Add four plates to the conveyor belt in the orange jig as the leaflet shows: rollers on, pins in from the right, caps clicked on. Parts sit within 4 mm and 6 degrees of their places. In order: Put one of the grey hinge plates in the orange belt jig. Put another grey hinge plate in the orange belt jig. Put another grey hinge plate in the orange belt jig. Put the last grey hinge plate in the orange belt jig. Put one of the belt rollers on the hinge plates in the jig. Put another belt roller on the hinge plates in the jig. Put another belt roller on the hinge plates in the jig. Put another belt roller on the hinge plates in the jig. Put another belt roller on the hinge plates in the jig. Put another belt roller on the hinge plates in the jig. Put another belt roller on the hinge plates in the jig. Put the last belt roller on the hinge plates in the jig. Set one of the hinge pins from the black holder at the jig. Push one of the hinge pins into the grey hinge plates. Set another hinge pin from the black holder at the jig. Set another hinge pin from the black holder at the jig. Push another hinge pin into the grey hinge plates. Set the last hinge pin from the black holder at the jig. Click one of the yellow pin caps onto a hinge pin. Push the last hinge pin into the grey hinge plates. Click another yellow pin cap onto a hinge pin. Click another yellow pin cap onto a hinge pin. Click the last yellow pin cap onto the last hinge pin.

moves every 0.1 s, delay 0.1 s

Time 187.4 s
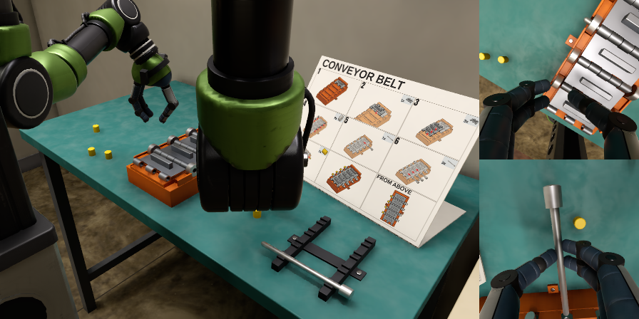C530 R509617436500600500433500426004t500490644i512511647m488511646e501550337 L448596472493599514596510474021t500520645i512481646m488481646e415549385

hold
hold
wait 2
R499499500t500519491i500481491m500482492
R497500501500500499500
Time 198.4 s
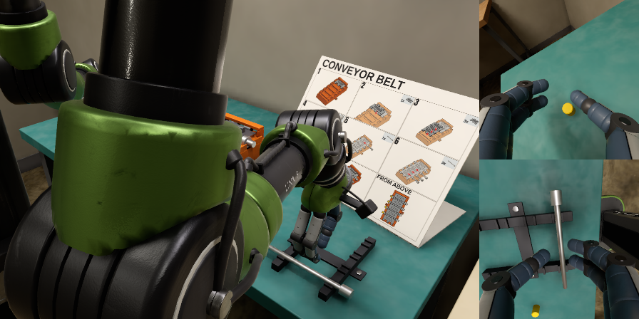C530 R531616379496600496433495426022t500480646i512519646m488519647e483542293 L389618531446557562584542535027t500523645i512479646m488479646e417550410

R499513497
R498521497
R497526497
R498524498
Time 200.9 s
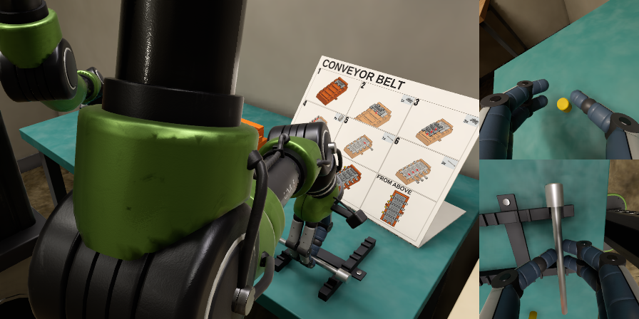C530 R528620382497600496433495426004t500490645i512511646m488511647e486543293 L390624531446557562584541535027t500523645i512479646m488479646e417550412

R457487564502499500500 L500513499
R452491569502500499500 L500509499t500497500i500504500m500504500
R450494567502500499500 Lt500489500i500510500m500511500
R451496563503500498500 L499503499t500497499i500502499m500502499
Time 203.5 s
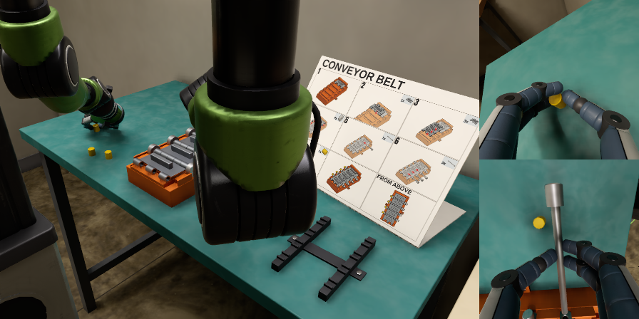C530 R497618425501600500433501426004t500490645i512511646m488511647e501550327 L390629531446557562584541535005t500512644i512496643m488485647e416549415

R497501504
R497500504
R496500503
R495499503
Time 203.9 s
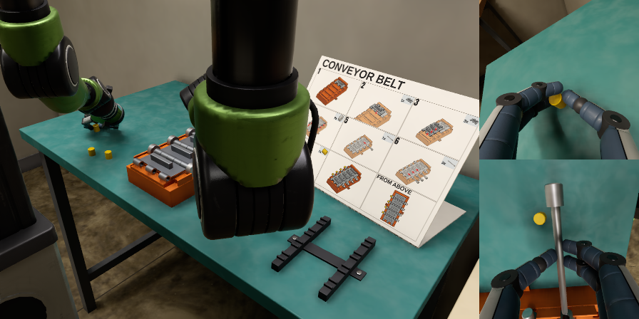C530 R496618427500600500434500425004t500490645i512511646m488511647e501550329 L390629531446557562584541535005t500512644i512496643m488485647e416549415

R495499503
R495499503 Li500502499m500517493
R495499503
R494499503
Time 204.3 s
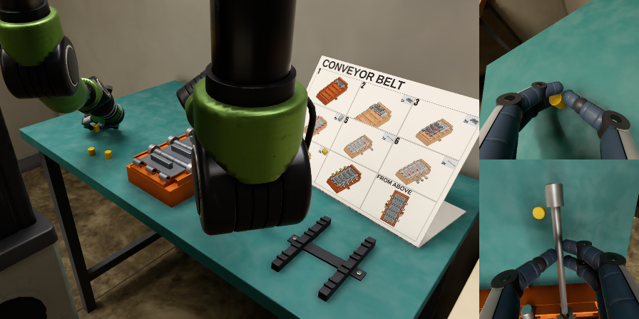C530 R495618428500600500434500425004t500490645i512511646m488511647e500550330 L390629531446557562584541535004t500512644i512496643m488485647e416549415

R494499503
R495500503
R496499503
R496499503
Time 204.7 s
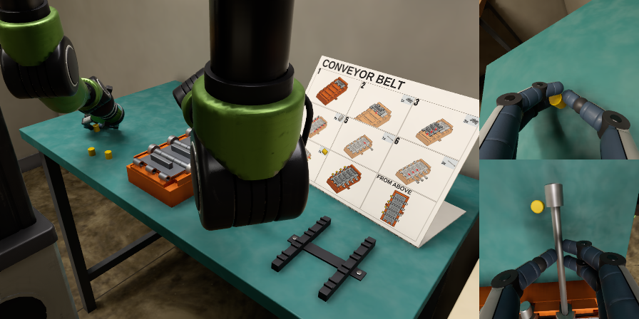C530 R493618429500600500434500425004t500490645i512511646m488511647e500550332 L390629531446557562584541535004t500512644i512497643m488485647e416549415

R495499503
R495499503
R494499504
R496499503
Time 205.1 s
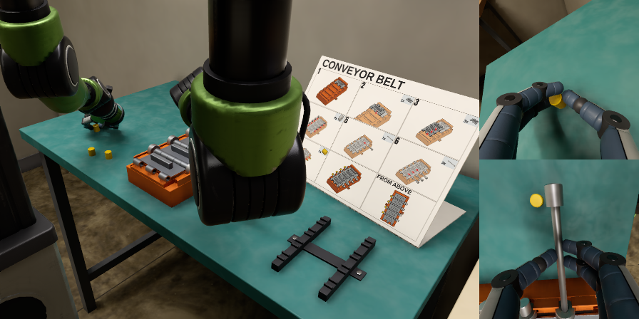C530 R491618431500600500434500425004t500490645i512511646m488511647e499550334 L390629531446557562584541535004t500512644i512497643m488485647e416549415

R497499502 Lt500492497
hold
hold
Rt500518491i500482491
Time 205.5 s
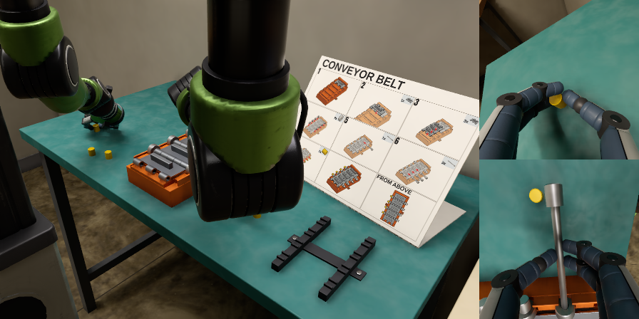C530 R490618432500600500434500425004t500490645i512511646m488511647e499550335 L390629531446557562584541535004t500512644i512497643m488485647e416549415

hold
R499499499
R496499503
R491498507
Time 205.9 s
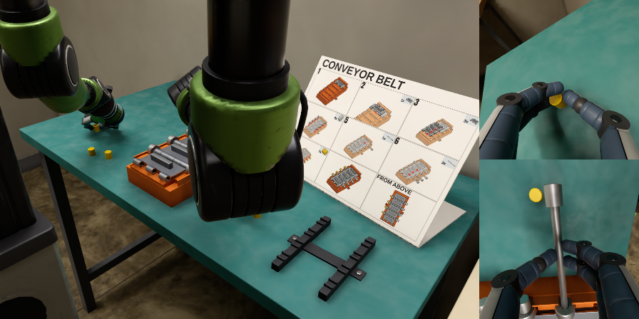C530 R490618432500600500434500425004t500490645i512511646m488510647e499550335 L390629531446557562584541535004t500512644i512497643m488485647e416549415

R485498513
R480499518
R478499520
R477499520
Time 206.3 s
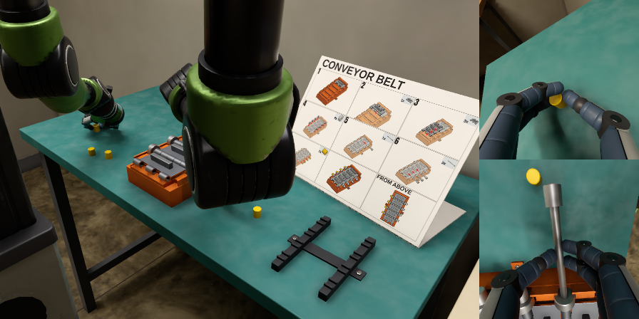C530 R485618437500600500434500425004t500490645i512511646m488511647e498550340 L390629530446557562584541535004t500512644i512497643m488485647e416549415

R480499516
R484499512t500514494i500487494m500485494
Rt500505498i500495498m500495498
Rt500499500i500501500m500501500
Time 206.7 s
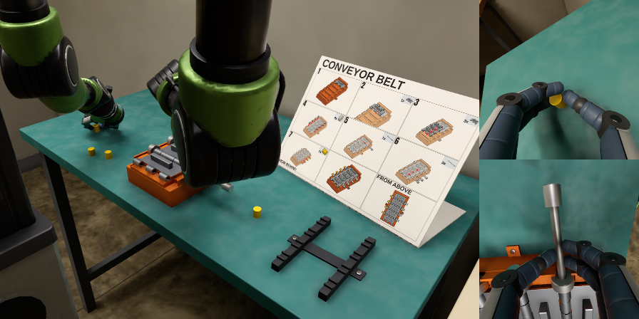C530 R480618442500600500434500425004t500490645i512511646m488511647e495548347 L390629531446557562584541535004t500512644i512497643m488485647e416549415

Rt500498500i500502500m500502500 Lm500518492
R502500498t500497500i500503500m500503500
R509500491t500496500i500504500m500504500
R518500483t500490500i500509500m500510499
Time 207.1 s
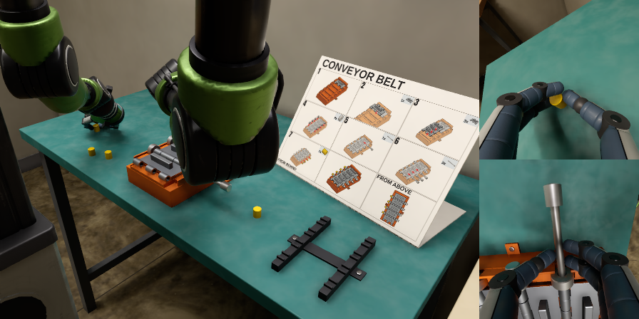C530 R479618442500600500434500425010t500487645i512514646m488514647e494548348 L390629530446557562584541535004t500513644i512497642m488485646e416549415

R529500472m500508499
R537500465
R540500463i500502500
R538499466m500500501
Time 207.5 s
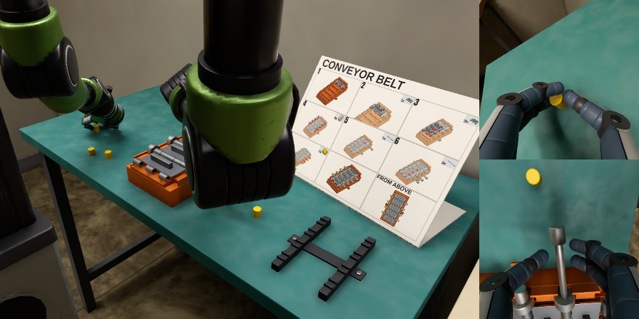C530 R488618434499600500434500425027t500478645i512522646m488522646e498550339 L390629531446557562584541535004t500513644i512497642m488486646e416549415

R530499474t500505499i500496499m500496499
R522499482500500499500t500502500i500498500m500498500
R515499493t500507498i500494499m500494498
R511499502500501499500t500499501i500501501m500501501
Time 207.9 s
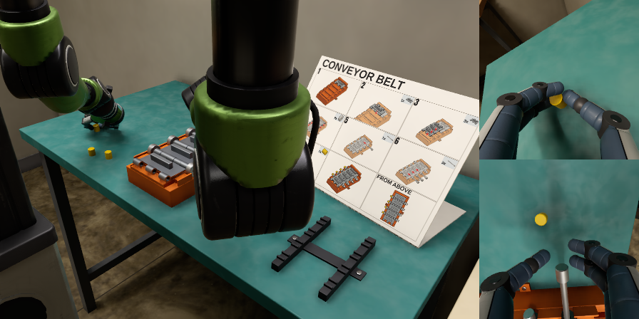C530 R498618426500600500434500425023t500480645i512520646m488520646e501550329 L390629530446557562584541535004t500513644i512497642m488486646e416549415

R508499508i500501501m500501501
R504499511m500502501
R495498514i500501500
R486498517
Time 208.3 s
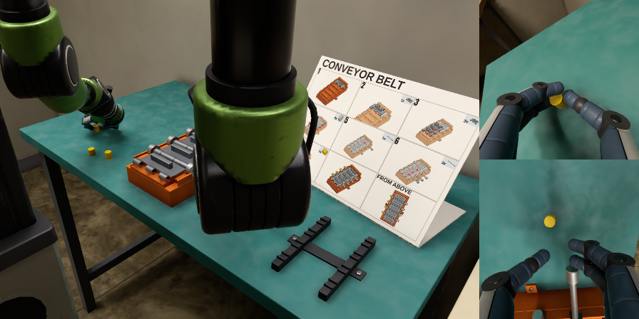C530 R500618429500600500433500426023t500479646i512520647m488520647e501550330 L390629531446557562584541535004t500513644i512497642m488486646e416549415

R479498519
R476498520
R477499519
R480499517
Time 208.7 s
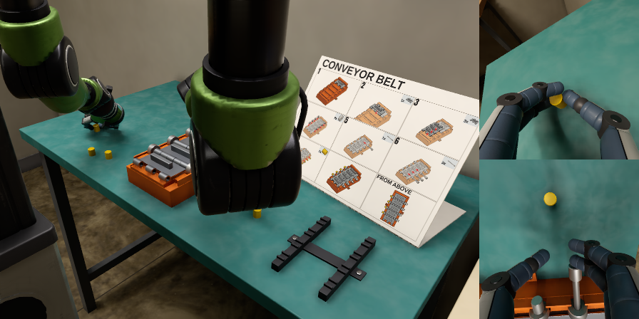C530 R494618435500600500433500426024t500479646i512520646m488520647e499550337 L390629531446557562584541535004t500513644i512497642m488486646e416549415

R487499511
hold
hold
hold
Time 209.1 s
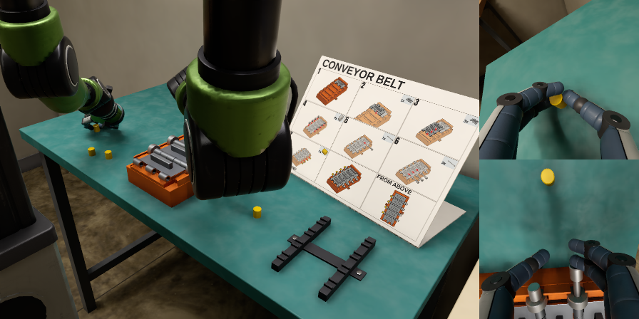C530 R490618439500600500433500426024t500479646i512520646m488520647e497549342 L390629531446557562584541535004t500513644i512497642m488486646e416549415

hold
R499500500
R498500501
R496500503
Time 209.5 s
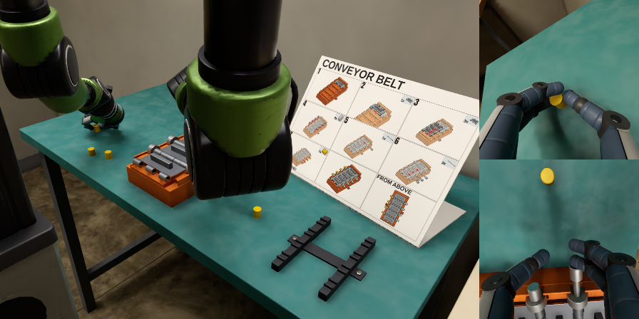C530 R489618439500600500433500426024t500479646i512520646m488520647e497549343 L390629530446557562584541535004t500513644i512497642m488486646e416549415

R496499503
R495499504
R495499504
R494499503
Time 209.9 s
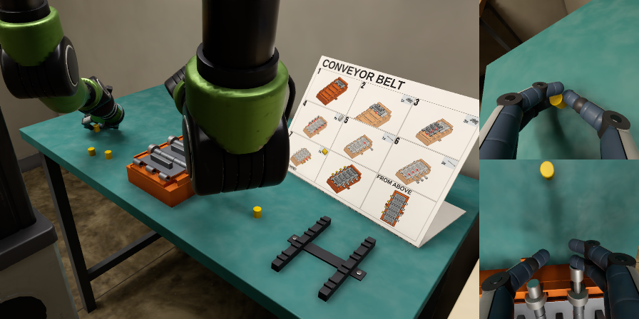C530 R488618441500600500433500426024t500479646i512520646m488520647e497549344 L390629531446557562584541535004t500513644i512497642m488486646e416549415

R494500502
R494500502
R495499503
R495499504
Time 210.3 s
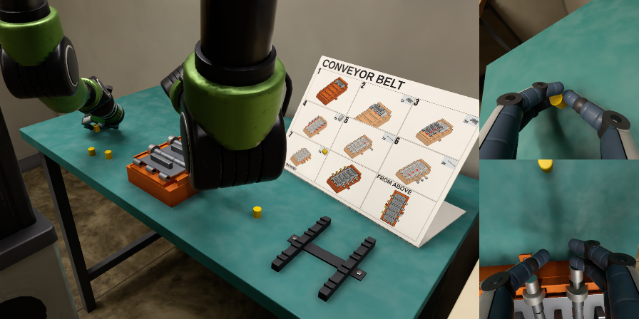C530 R486618442500600500433500426024t500479646i512520646m488520647e496548346 L390629531446557562584541535004t500513644i512497642m488486646e416549415

R495499504
R494499504
R494499504
R495499503
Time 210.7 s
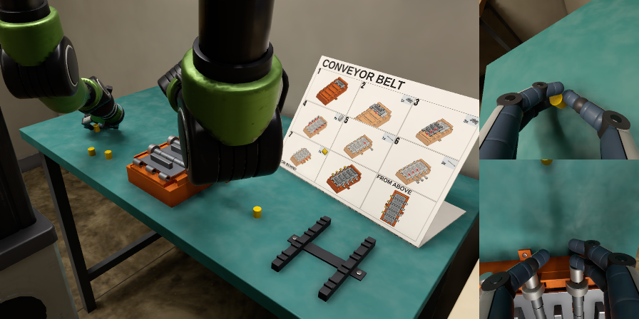C530 R484618444500600500433500426024t500479646i512520646m488520647e495548348 L390629531446557562584541535004t500513644i512497642m488486646e416549415

hold
hold
hold
R504492495 L500491498
R510487494 L501483498500500499500
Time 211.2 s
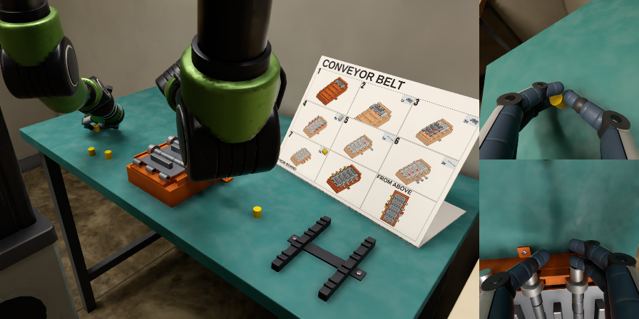C530 R484618445500600500433500426024t500479646i512520646m488520647e495548349 L390629531446557562584541535004t500513644i512497642m488486646e416549415

R524487503501500501500 L508477498496501494500
R537492517502500501500 L518477496491502487500
R549498537503500502500 L539479494484503477500
R555503552503499502500 L559483492478504468500
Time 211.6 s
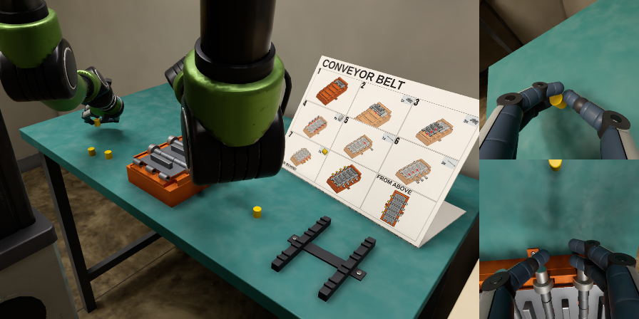C530 R489614446500600501433500426024t500479646i512520646m488520647e496548348 L392623530450563560587538532004t500513644i512497642m488486646e417550412

R558506560503499502500 L573486491475505464500
R557507560 L579489489473506463500
R547505553501500499500 L582491487473506464500
R535504546500501498500 L583491485474506464500
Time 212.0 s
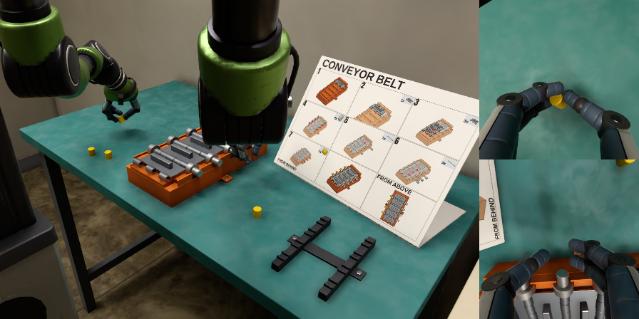C530 R507616464497600503434500425024t500479646i512520646m488520647e500543364 L413620527480589542597511522004t500513644i512497642m488486646e417549417

R520502534498501497500 L583490485474506464500
R508501525498501497500 L583488485474506464500
R500499515 L580488485474505465500
R496499509 L575490485474505466500
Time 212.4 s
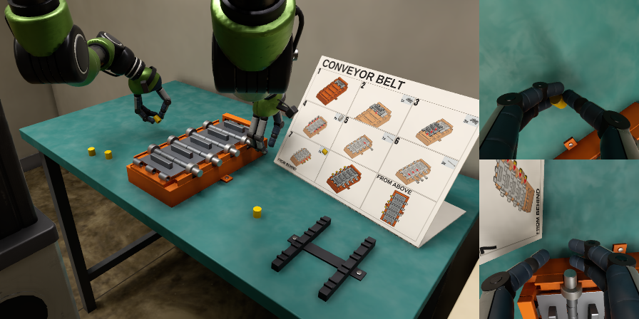C530 R516618477499600501433500426024t500479646i512520646m488520647e503534381 L441618522519597514596478517004t500513644i512497642m488486646e417547427

R496499505 L563493486476504470500
R497499502 L549496489480502474500
R498498501500500500500 L533501491486501482500
L520504492491500488500
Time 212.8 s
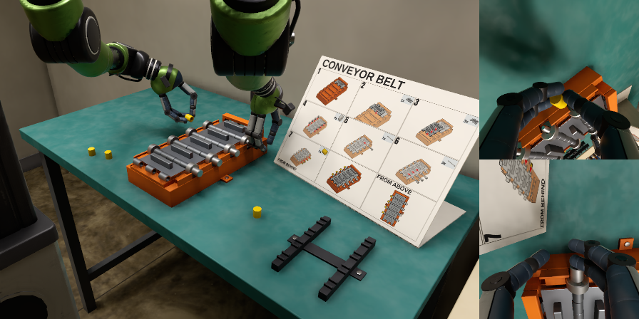C530 R515618480500600501433501426024t500479646i512520646m488520647e502530385 L461616518548587490587455521004t500513644i512497642m488486646e419541442

L510506493
L506507495
L503506496
hold
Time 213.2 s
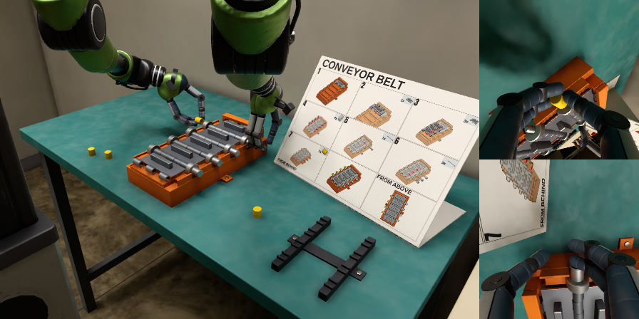C530 R515618480500600501433501426024t500479646i512520646m488520647e502530386 L468618516559578481580446526004t500513644i512497642m488486646e420538448

L501501498
hold
hold
hold
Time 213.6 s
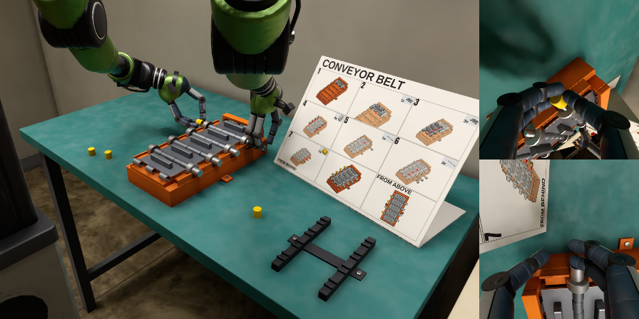C530 R515618480500600500433501426024t500479646i512520646m488520647e502530386 L469619515559578481580446526004t500513644i512498642m488486646e420537449

L500499498
Rm500499499
L500499497499500499500
L501499497
Rm500499500 L501499497499501499500
hold
L502498497
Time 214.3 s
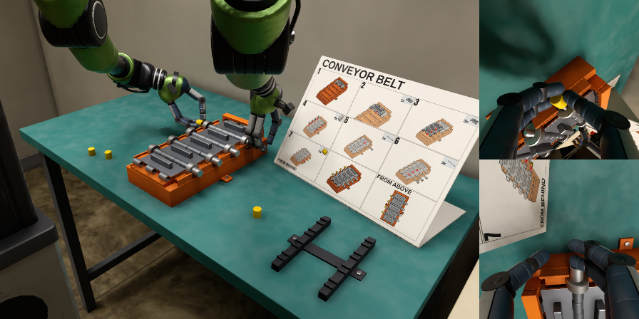C530 R515618480500600500433501426024t500479646i512520646m488520646e502530386 L469619515560578480579446527004t500513644i512498642m488486646e420537450

L503498496
L504498495
L505498494
L505499493
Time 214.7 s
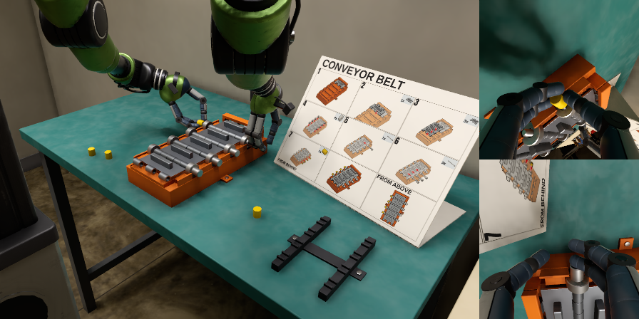C530 R515618480500600500433501426024t500479646i512520646m488520647e502530386 L470619514560577479580445526004t500513644i512498642m488486646e420537449

L506499493t500492498i500499501
L506499494
L506499494
L505499495
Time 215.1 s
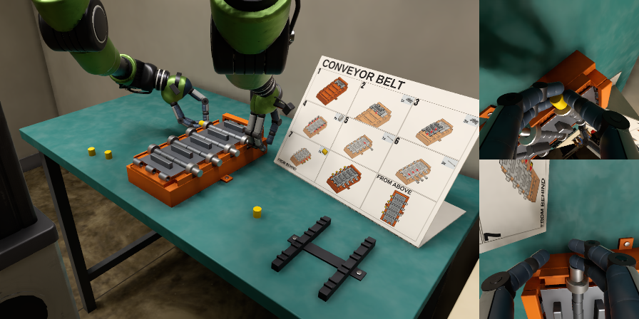C530 R515618480500600500433501426024t500479646i512520646m488520647e502530386 L472619513560577479580446526005t500513645i512497643m488486646e421538447

hold
L504500495
hold
hold
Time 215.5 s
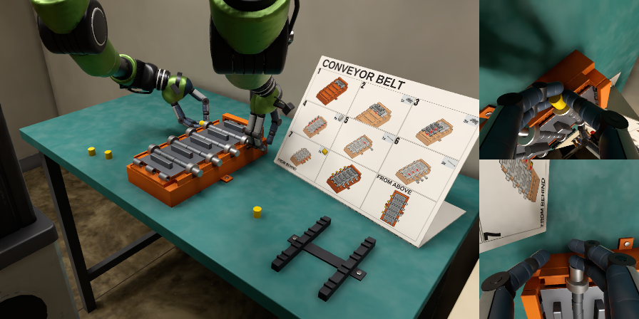C530 R515618480501600500433501426024t500479646i512520646m488520647e502530386 L472619513560578480580446527004t500512645i512497643m488485646e421539446

hold
Li500501499
L504500494
L505500494
L505500493
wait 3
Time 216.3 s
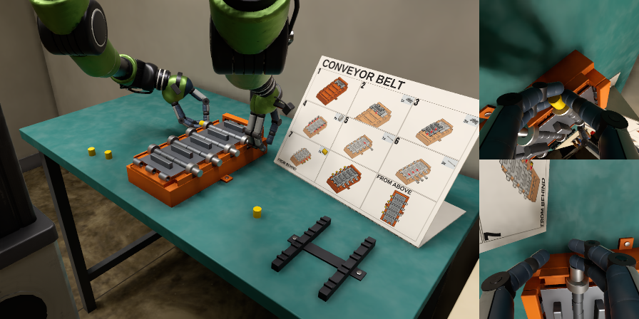C530 R515618480501600500433501426024t500479646i512520646m488520647e502530385 L472618513560578480579446527003t500511644i512497642m488484646e421539445

hold
L505500493
hold
L506500492
L506500491
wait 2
Lt500491495m500515495
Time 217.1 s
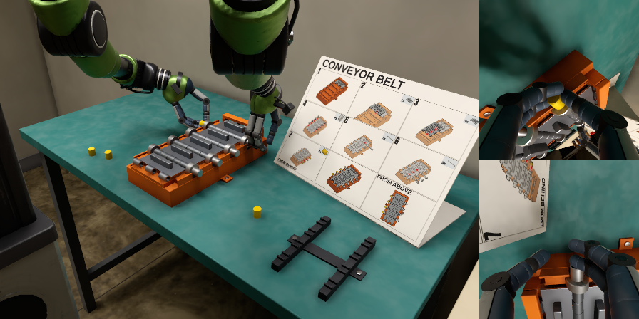C530 R515618480501600500433501426024t500479646i512520646m488520647e502530385 L472618513560578481580446527003t500510644i512497642m488483647e421540444

Rm500499500
hold
Lt500494497m500518494
hold
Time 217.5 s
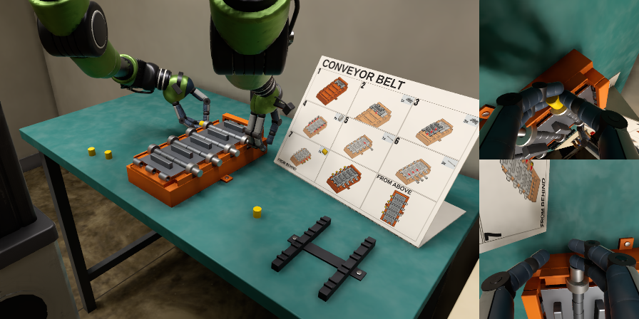C530 R515618480500600500433501426024t500479646i512520646m488520647e502530385 L473618512560578481580446527002t500508642i512497642m488481647e421540444

L503501493t500498500i500498502m500515496
L502501493t500500501i500496502m500513497
L501501495t500502501i500495502m500512497
L499502496t500503501i500494502m500511497
L498502498t500503501m500510497
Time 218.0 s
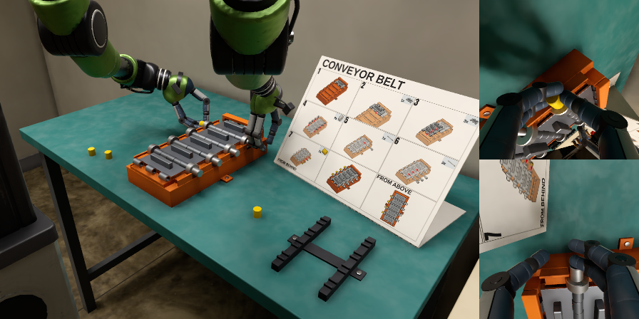C530 R515618480500600500433501426024t500479646i512520646m488520647e502530385 L473618512560578480580446526003t500509643i512496643m488482648e421539445

L497501500t500503502m500508498
R499499499 L497500500i500497501
L498500500m500505499
Li500498501
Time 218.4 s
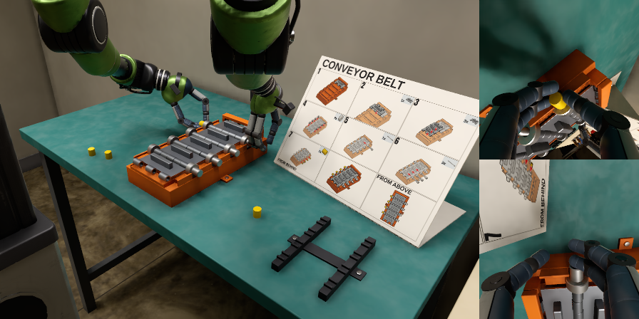C530 R515618480500600501433501426024t500479646i512520646m488520647e502530386 L472619512560577479580445526008t500513645i512491645m488484647e421538447

hold
Li500499501
hold
R500499499m500501500 Lm500503499
R502499497 Lt500499500m500501500
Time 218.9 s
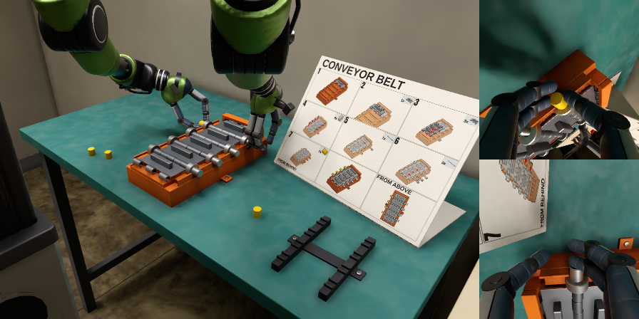C530 R515618480500600501433501426024t500479646i512520646m488519647e502530386 L471619513560577479579445526010t500514645i512488646m488485647e421538447

R504499495 L499498500t500501500m500499500
R505499494 Lt500502500i500498500m500498500
R505499494 L500496500t500503500i500496500m500496500
R504498495 L500491499t500504500i500495500m500495500
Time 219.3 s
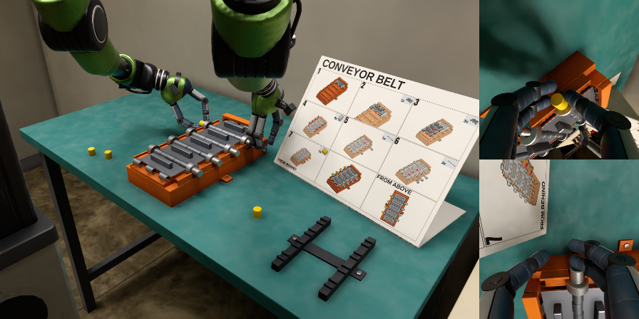C530 R516618479500600501433501426024t500479646i512520646m488520647e502531384 L471619513560577479579445527013t500515645i512488646m488483648e421538447

R503499496 L500483499501501500500t500506500i500493500m500495499
L501473495507504501500m500498499
L503464487514509501500i500496500
L510462467525517502500
